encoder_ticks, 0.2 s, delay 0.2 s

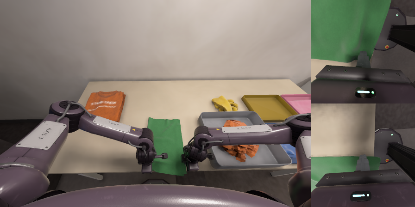R joints 69 48 -115 120 -59 -32 63, 278 -175 24, 0 0 -100, -100 -4 0, 0. L joints 69 18 -116 109 -65 -30 89, 270 42 14, 0 0 -100, -100 -1 0, 0. Torso joints 814. Base. Head 0 50. Camera 132 -1 725, 64 0 -77, 0 -100 0
2829,2599,734,3410,1382,1679,2764,0,2830,2257,729,3283,1314,1711,3057,0,814,0,0,2048,2049,2618

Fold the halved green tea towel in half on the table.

2813,2590,730,3384,1404,1676,2744,0,2826,2256,726,3279,1318,1710,3053,0,813,0,0,2048,2048,2618
